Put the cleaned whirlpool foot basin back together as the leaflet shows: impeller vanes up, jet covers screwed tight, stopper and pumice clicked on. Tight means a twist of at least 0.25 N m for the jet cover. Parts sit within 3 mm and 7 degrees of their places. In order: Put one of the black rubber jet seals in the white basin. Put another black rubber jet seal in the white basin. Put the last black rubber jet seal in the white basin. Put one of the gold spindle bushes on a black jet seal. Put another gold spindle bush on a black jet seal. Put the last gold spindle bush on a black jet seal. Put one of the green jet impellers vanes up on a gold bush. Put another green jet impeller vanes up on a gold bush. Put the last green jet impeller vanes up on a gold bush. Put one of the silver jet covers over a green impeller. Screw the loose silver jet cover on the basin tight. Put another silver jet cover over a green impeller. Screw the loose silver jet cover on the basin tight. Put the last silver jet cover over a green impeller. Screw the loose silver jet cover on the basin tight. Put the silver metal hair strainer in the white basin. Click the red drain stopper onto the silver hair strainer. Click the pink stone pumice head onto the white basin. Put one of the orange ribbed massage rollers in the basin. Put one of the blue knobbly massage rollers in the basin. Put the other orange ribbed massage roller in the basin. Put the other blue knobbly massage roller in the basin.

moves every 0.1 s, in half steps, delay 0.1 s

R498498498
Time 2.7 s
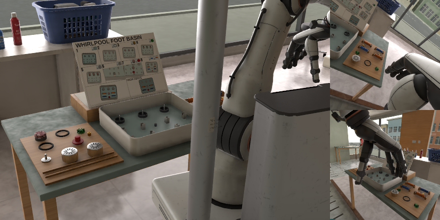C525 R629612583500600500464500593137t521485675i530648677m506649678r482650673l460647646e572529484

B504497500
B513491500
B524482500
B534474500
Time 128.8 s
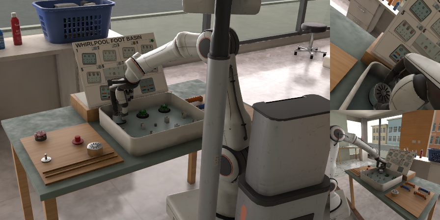C525 R454675619498600502452497588032t521530676i521602678m509564589r485561580l469559573e540572521

R500498498500544498500t503516497i502484497
R500498500500558498500
R500498500502566498500
R500498498502574498500
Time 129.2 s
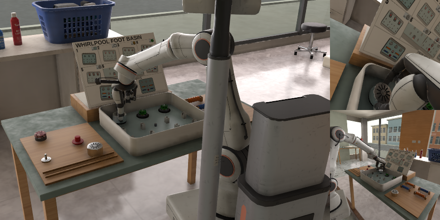C525 R454675619498600502485497599032t521530676i521602678m509564589r485561580l469559573e536573521

R500498500500582498500
R500498500500588498500
R500498500500588496500
R500498500500586496500
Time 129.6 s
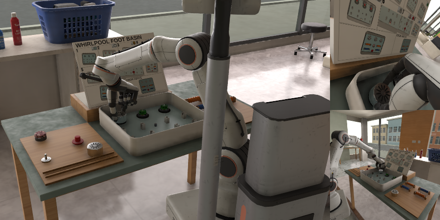C525 R454675619500600503544497590033t521529676i521602678m509564589r485561580l469559573e523580527

R500498502500582498500
R500500502498580498500
R502500502498570498500
R502498502498562498500
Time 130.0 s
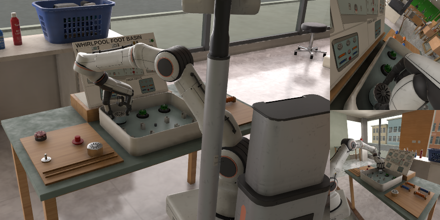C525 R453675619502600502589497546033t521529676i521602678m509564589r485561580l469559573e507594538

R502498500498556498500
R502500500500542500500
hold
R504500500498504500500
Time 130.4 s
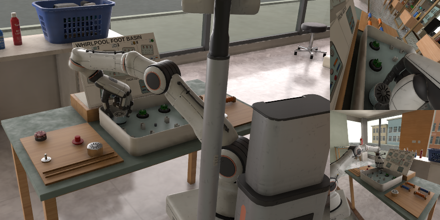C525 R453676619503600501600497506032t520530676i521602678m509564589r485561580l469559573e500608547

hold
hold
R502498500i502486497
R502496500t502508499i501493499
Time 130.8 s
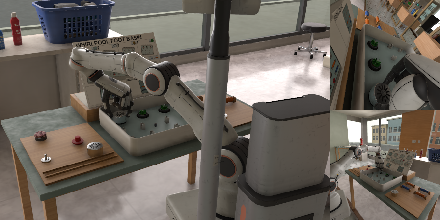C525 R453676619503600500600497504032t521530676i521602678m509564589r485561580l469559573e499609548

R504494500500496500500t500499500i500499500
R504488500500474500500i500501500
R504484500500450500500t500499500i500501500
R502482498502440500500t500499500i500502500
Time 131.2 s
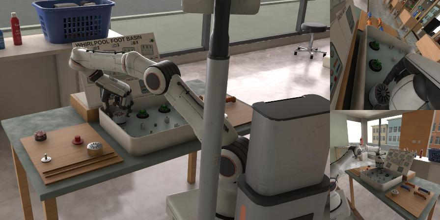C525 R453675619504600500598496518036t521527677i521604678m509564589r485561580l469559573e502602544

R502482498502434502500t500498500i500503500
R502480498502424502500t500496500i500505500m500498507r500500504l500500503
R502482496502418502500m500499508r500499506l501497507
R502488496500416502500t500499500m500500508r501495507l500498504
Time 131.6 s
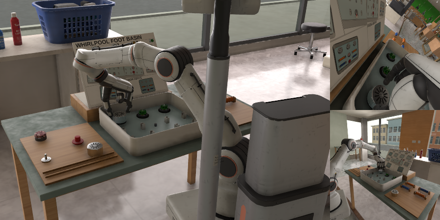C525 R454671620503600502575496566041t521523677i521608678m509563593r485561582l469559575e514586532

R502494498500416502500m500500508r500497507l501498506
R504496498502416502500m500499507r500501505l501499506
R504496496502414504500m500499505r500501505l501499505
R504496496502420504500m500499503
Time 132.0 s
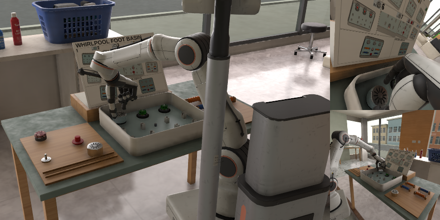C525 R453671619502600503520497598041t521523677i521609678m509562603r486559591l469556583e530575523

R504496498502432504500l501500501
R504496498500440504500r500499501
R504496500500444504500r500499501
R504496500500452504500
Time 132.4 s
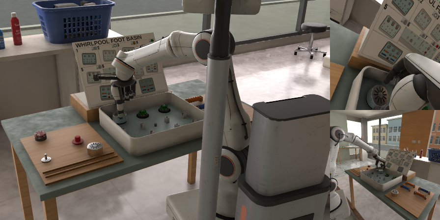C525 R453671619500600503469497595041t521523677i521609678m509561605r486557593l470556584e539572520

R504496500500462502500
R504496500500466502500
R504498500498464502500
R504498500498464502500
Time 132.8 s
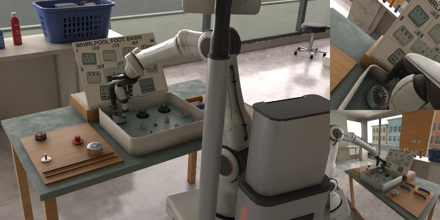C525 R454671619499600503444497583041t521523677i521609678m509561605r486557594l470556584e541572520

R502498502500464502500
R502498502500464502500
R502498500498462502500
R502498498498462502500
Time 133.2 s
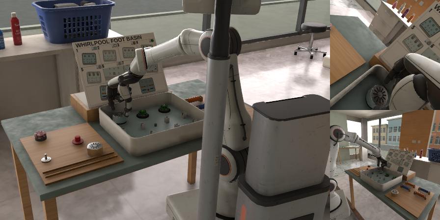C525 R454671619499600503424497565041t521523677i521609678m509561605r486557594l470556584e542572522

R502498500498464502500
R502500500498458502500
R502504500498448502500
R502508500498442502500
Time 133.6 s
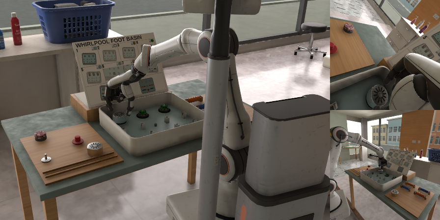C525 R454671620498600502408497539041t521523677i521609678m509561605r486557594l470556584e541574528

R500510500496436502500
R500512500496426500500
R502516500498418500500t500503500i500497500
R504512500496444500500t500506500i500494500
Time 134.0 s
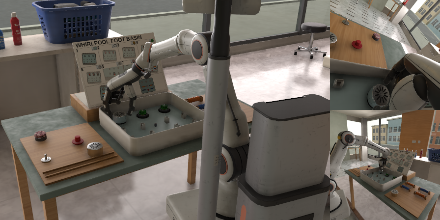C525 R454673620497600501401497490041t521523677i521609678m509561605r486557594l470556584e536581541

R502506500t500506500i500494500
R502502498498498500500t500505500i500494500
R502502498498504500500t500501500i500498500
R502500498498534500500t501509498i501490498m500500498r500500498l500500499
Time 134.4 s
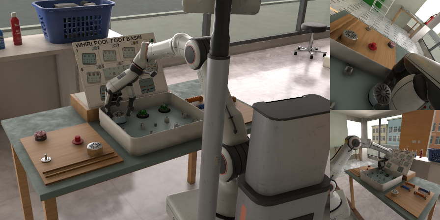C525 R454675620497600499406497466033t521528677i521604679m509561605r486557594l470556584e532586548

R502500500500568500500t502518497i502481496m500500495r500500496l500500496
R502496498502576502500t503522495i503477494r500500496l501500496
R504496496502570502500i503478495m500500495r500500496l501501496
R504496496502566500500t503522495m500500495r500500496l501501496
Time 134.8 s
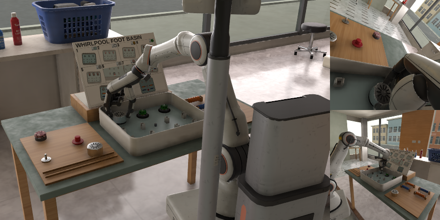C525 R454676620497600499401497512030t521530676i522602678m509561601r486557590l470556581e538577535

R502496496504558500500t502521496r500501496
R502496496504546500500m500500496r500501496l500501497
R502496496502536500500m500500496r500501496l500501497
R502496498502536500500t503520496i502479495m500500496r499501496l500501497
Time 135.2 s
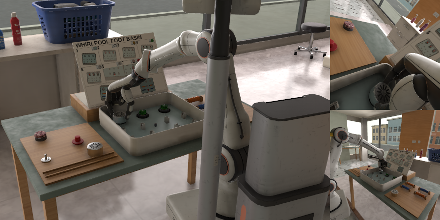C525 R454676620497600500412497547030t520530676i522602678m509562596r486557585l470557577e540574528

R502496498502536500500m500501496r499501497l500501497
R502496496502534500500t503519497i502480496r499502498
R502496498502534500500m500502498r500502498
R500496498502534498500
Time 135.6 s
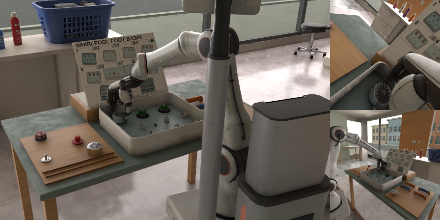C525 R454676619497600501430497571031t521530676i522602678m509563590r486559581l469559573e541573523

R500496498502532498500t502518496i502481496m500501499r500502499
R500496498502532500500t502517497i502482497
R502496498502534500500t502516497i501484497
R502496498502534498500l500501500
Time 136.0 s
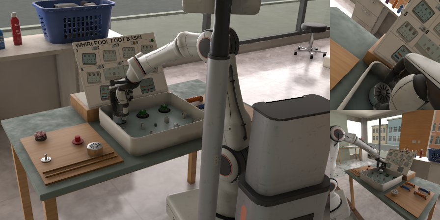C525 R454676619497600502447497585032t521530677i521602678m509564589r486561580l469559573e540572521

R500498498502540498500t502514498i502485497
R500498498502550498500i502485497
R500498498502556498500t502513498i502486497
R500498500502564498500
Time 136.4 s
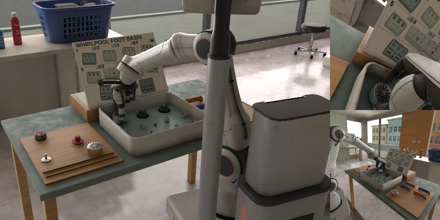C525 R454676619498600503476497597032t521530677i521602678m509564589r486561580l469560572e537573521

R500498500500574498500
R500498500500582498500t502514497
R500498500502586498500t502516497i502485497
R500498500500586498500t502517497i502484497
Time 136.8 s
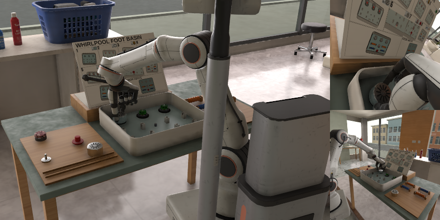C525 R454676619500600503538497592033t521529677i521602678m509564589r486561580l469560572e522580528

R500496500500586498500t502518497i502484497
R500496500500584496500
R500496500498578496500
R502496500498568498500t504517497
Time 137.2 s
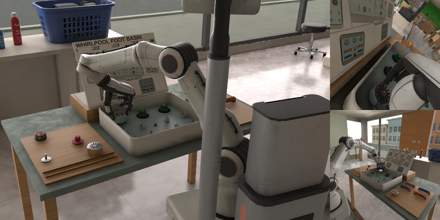C525 R453676619502600503586497551032t519530677i522602678m509564589r486561580l469560572e507594538

R504496500498562500500
R504496500498560500500t508516498i500485497
R502498500500542500500t510516498
Rt512514498i500487497
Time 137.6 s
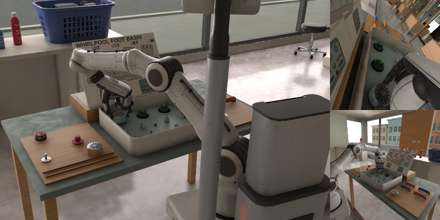C525 R453676619503600501600497509032t515530676i522602678m509564589r486561580l469560572e500607547

Rt509514498i501487498
Rt507513498i501488498
Rt506511498i501490498
Rt502504499i500496499
R502496498t499500500i499500500
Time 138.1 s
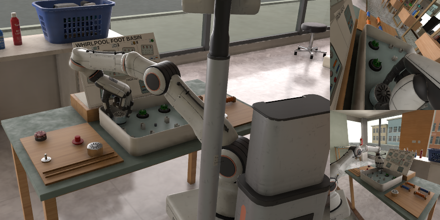C525 R453676619503600501600497506032t520530677i522602678m509564589r486561580l469560572e500608548

R502494498t500499500i500501500
R502492498t500499500i500501500
R502478498500498500500t500498500i500502500
R502458494500494500500t500496500i500504500m500500501r500500501l500500501
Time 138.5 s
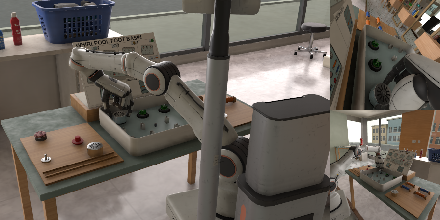C525 R453675619503600501600497506036t520527677i521604678m509564589r486561580l469560572e499608548

R496440474500486500500t501495500i500506500m500499507r500500504l500500504
R491434453500478500500t501497500i500504500m500497510r500496508l501497507
R483444427500472500500t501499500i500501500m500498511r500498505l502495506
R480464409500470500500t501501500m499500508r500496506l501497505
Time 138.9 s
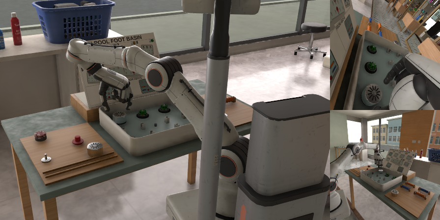C525 R451662612503600501598497519042t520523677i521610678m509561598r486559586l469558578e503597539

R477482401500468498500m499501505r500498505l501498504
R477494401500466498500t500499500m500500503l500500503
R475500401500466500500t500497500i500502500m500500502r500500503l501500502
R475502400498466500500r500501502l500501502
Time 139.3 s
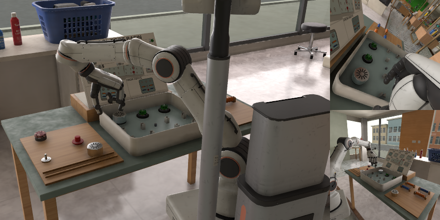C525 R446659594503600502592496540041t521524677i521610678m509562604r486556591l470555583e508588527

R475506402498468500500r500501502
R475514404498468500500
R478526409498470500500
R478538413498472500500
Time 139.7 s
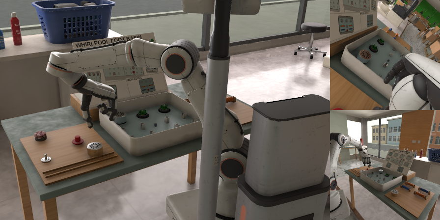C525 R440662570503600503576496565045t521521677i521611678m509562605r486557594l469556585e514581513

R486546439500478502500
R494548468498486502500
R499536490
R502520500498498500500
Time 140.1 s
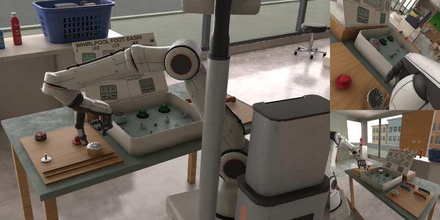C525 R437672558502600503566496575045t521521677i521611678m509562605r486557594l469556585e514580510

R502506500
R502500500
hold
hold
hold
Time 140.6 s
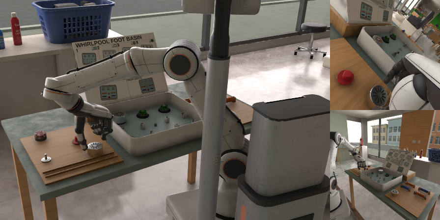C525 R436675558502600503566496575045t521521677i521611678m509562605r486557594l469556585e514580510

hold
R502498502
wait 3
R502510500
R502522500
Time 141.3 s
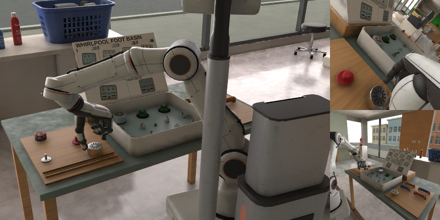C525 R436675558502600503566497575045t521521677i521611678m509562605r486557594l469556585e514580510

R502522498
R504514498
R504506500
R502502500t500504500i500496500
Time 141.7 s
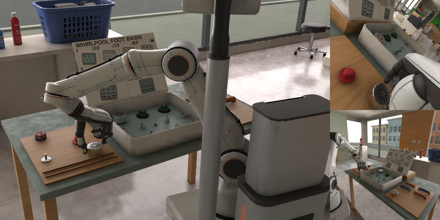C525 R437679558502600503566496575045t521521677i521611678m509562605r486557594l469556585e513581510

R502500500t500510500i500491500
R502500500t500503500i500498500
R502500500t501508499i501493499m500500498r500500498l501500498
Rt500503500i500494500m500500501r499500500l501500500
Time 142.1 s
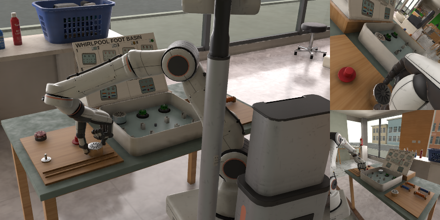C525 R437680558502600503566496575035t521527677i521606678m509562605r486557594l469556585e513581510

Rt500504500m500500501r500500501
Rt500504499i500495499m501500500r499500500l500499500
R502492500t501511498i501489497m500500496r500500496l500500496
R502486500t502517497i502483496m500499495l501500496
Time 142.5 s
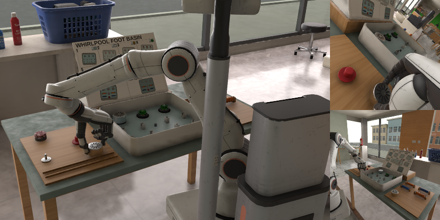C525 R437680558502600503566496575033t521529676i522603678m509562605r486557593l470555584e513581510

R502478500m500500495r500500496l501501496
R502474500t501518497m500500495r500500496l501501496
R502468500m500500496r500501496
R502468500m500500496r500501496l501501497
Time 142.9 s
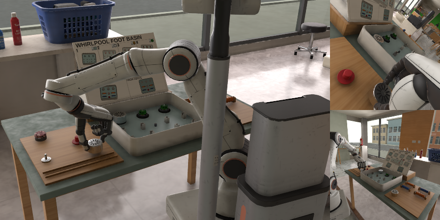C525 R437676558502600503566497575031t521530676i522602678m509562598r486557588l470556579e514580510

R502478500i501484497m500500496r500501496l500501497
R502492500m500500496r500501496l500501497
Ri502484497m500501496r500501497l500501497
hold
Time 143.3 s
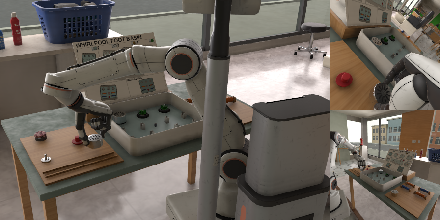C525 R437671558502600503566497575031t521530676i521602678m509562592r486558582l470558574e515580510

R502496502500498500500m500502498r499502498l500501498
R506478506500486500500
R511458513500472500500
R518450527500460502500m500500499r500502499
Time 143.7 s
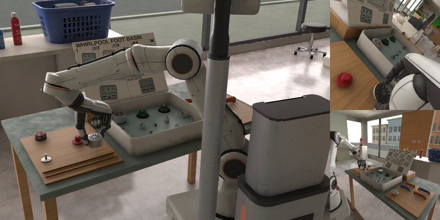C525 R437670559503600503562496578032t521530676i522602678m509564590r486560580l469559572e517579509

R525454540500452502500
R529464546500450500500
R531472548502450500500
R529480548502450502500
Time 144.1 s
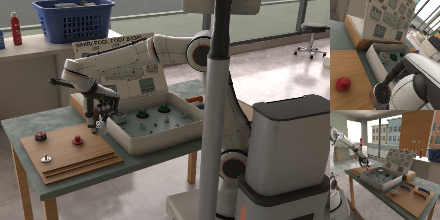C525 R441661567501600502532497595032t521530676i522602678m509564589r486561579l469559572e532572508

R529484548502452502500
R529488548502452502500
R529490546500450502500
R529490546500450502500
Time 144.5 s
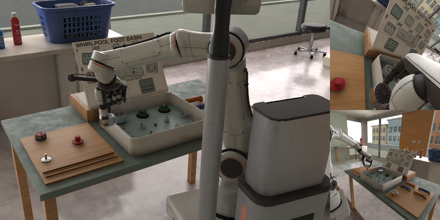C525 R448657579501600503489497599032t521530676i522602678m509564589r486561579l469559572e550569505

R527492546502452504500
R527494544502454504500
R527496542500454502500
R525496540500458502500
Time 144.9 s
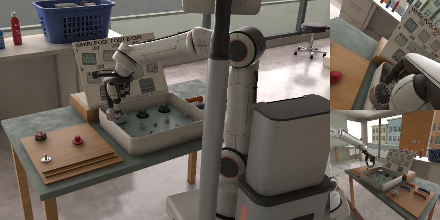C525 R453656588499600502458497591032t521530676i522602678m509564589r486561579l469559572e555568503

R521496537500464504500
R520496533500466504500
R518498531500468502500
R518498531500468502500
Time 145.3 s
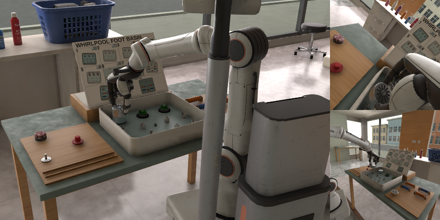C525 R457656596498600502433498574032t521530676i522602678m509564589r486561579l469559572e556568503

R520500531500468502500
R520500533500466502500
R518500535500464502500
R521502539500460500500
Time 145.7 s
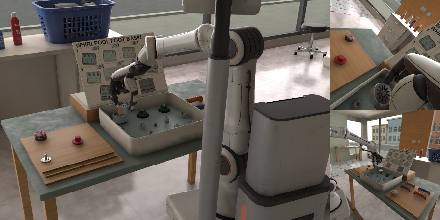C525 R461656602498600502416497554032t521530676i522602678m509564589r486561579l469559572e553569507

R525502542500456500500
R525502546498452502500
R527504548498450502500
R528506550498450500500
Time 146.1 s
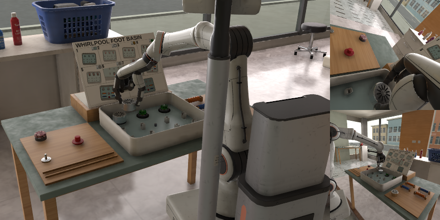C525 R466657613496600501402496518032t521530676i522602678m509564589r486561579l469559572e547572524

R529510548498450498500
R530514550498452498500
R530518552498452500500
R530524550498450500500
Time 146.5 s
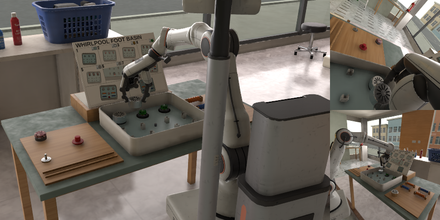C525 R471658623496600500401496485032t521530676i522602678m509564589r486561579l469559572e543578538

R529534548498450498500
R525542538498456496500
R516548523500466496500
R509544509500476498500
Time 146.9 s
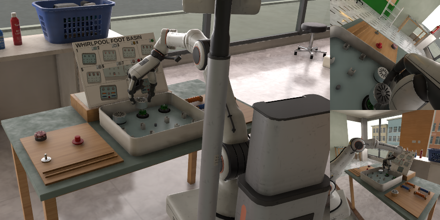C525 R477665634496600498413496450032t521530676i522602678m509564589r486561579l469559572e539591558

R504528502
R502514500
R500506498500500498500
hold
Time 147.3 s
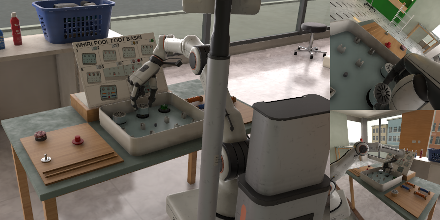C525 R478672635497600498419496441032t521530676i522602678m509564589r486561579l469559572e537596563

R502500498
hold
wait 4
R502498496
hold
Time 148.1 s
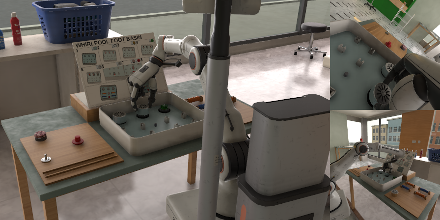C525 R478673635498600498419497441032t521530676i522602678m509564589r486561579l469559572e537596563

R500498498
hold
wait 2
R502500500
R502502500
